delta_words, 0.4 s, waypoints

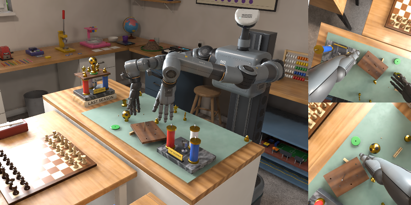R -52 648 1410, 57 55 -61, -38 83 40, 28, tips 59 103 74, 33 142 97, 6 153 101, -22 145 97. L 43 534 1253, -15 48 86, -9 -87 48, 28, tips 59 -103 74, 33 -142 97, 6 -153 102, -22 -144 97. Base. Camera 799, 1 40 91, 100 -2 0

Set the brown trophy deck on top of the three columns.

R left 2 tipnear 7 cw 15 tipright 5t500500500i500500500r500500500 L left 35 down 66 away 16 tipaway 6 ccw 10 tipleft 2 close 1t500500500i500500499m500500500r500500500 B500500500
